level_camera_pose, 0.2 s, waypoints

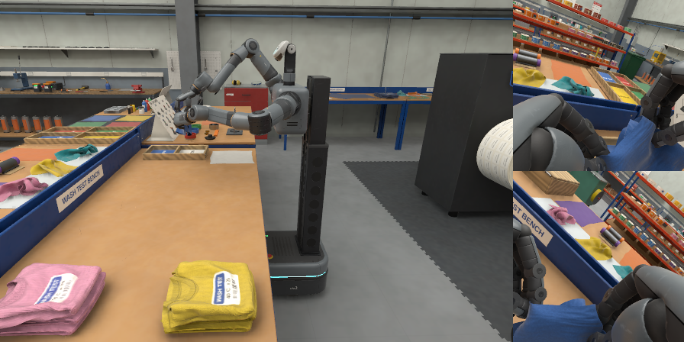R -404 313 1747, -11 99 -2, -97 -11 -22, 0, tips 16 43 122, 25 58 125, 6 60 125, -13 53 121. L -385 344 1669, -5 52 85, 100 5 2, 0, tips 15 -49 119, 24 -56 125, 6 -54 124, -13 -49 121. Base. Camera 606, 0 35 94, 100 -1 0
R399578687489599498403489478000t500500500i500500500m500500500r500500500 L404586667495552585600505502000t500500500i500500500m500500500r500500500 B500500500

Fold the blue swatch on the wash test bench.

R399578687489599498403489478015t501486502i501506500m500504499r499507499 Lt505481490i498520491m500509496r500501500
